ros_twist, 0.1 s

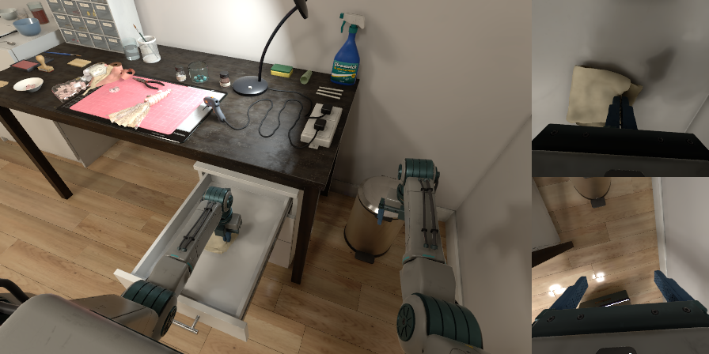R 713 -168 670, -1 -16 -99, -14 -98 16, 110. L 583 348 506, 1 -3 -100, 17 -99 3, 2. Head 21 46. Camera 130 30 1371, 65 25 -72, 36 -93 0

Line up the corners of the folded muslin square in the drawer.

right_twist: {linear: {x: 0.000, y: 0.000, z: 0.000}, angular: {x: 0.00, y: 0.00, z: 0.00}}
right_gripper: {position: 0.110}
left_twist: {linear: {x: -0.003, y: -0.002, z: 0.017}, angular: {x: 0.09, y: -0.05, z: 0.00}}
left_gripper: {position: 0.000}
head: {pan: 0.00, tilt: 0.00}
